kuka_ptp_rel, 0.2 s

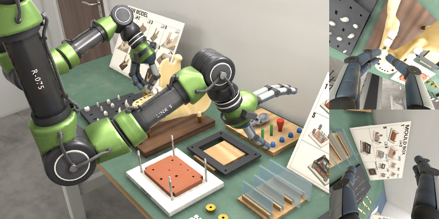R joints 12 -2 115 -3 -91 -5, 586 -334 261, 86 -18 -48, 49 -1 87, 126, tips 0 -75 146, 12 74 147, -12 74 147. L joints 5 8 97 37 -90 115, 542 196 177, 0 0 -100, 42 -91 0, 11, tips 0 12 145, 12 -15 146, -12 -18 146. Torso joints 827. Base. Camera -93 -938 809, 45 74 -49, 82 -57 -10

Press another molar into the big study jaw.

L: PTP_REL {A1 -0.01, A2 -0.01, A3 -0.07, A4 0.00, A5 0.07, A6 -0.04}
L: GRIP(0.0)
